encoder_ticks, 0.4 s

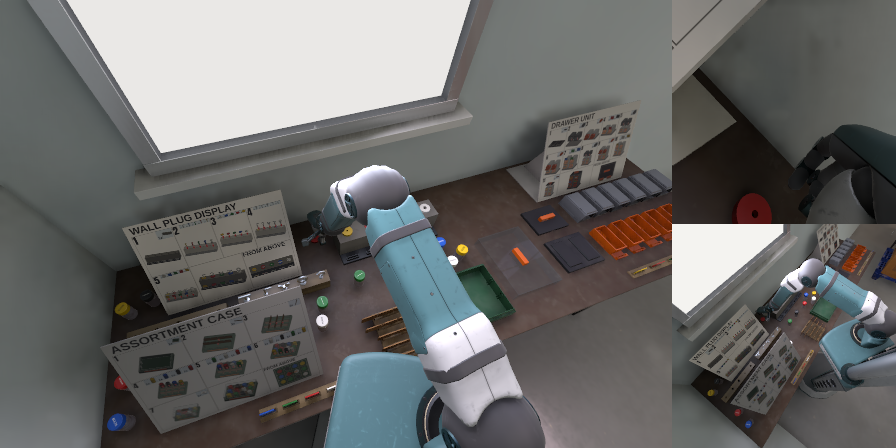R joints -36 67 88 -12 0, 559 377 35, 0 0 -100, 81 59 0, 29, tips 16 16 107, 16 77 108, 6 44 74. Torso joints 768. Base. Camera 10 189 910, 56 12 -82, 21 -98 0
1642,2813,3045,1914,2046,29,16,16,107,16,77,108,6,44,74,768,0,0,2048

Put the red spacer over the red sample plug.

1635,2856,3002,1914,2047,29,16,17,107,16,78,107,6,44,74,768,0,0,2048
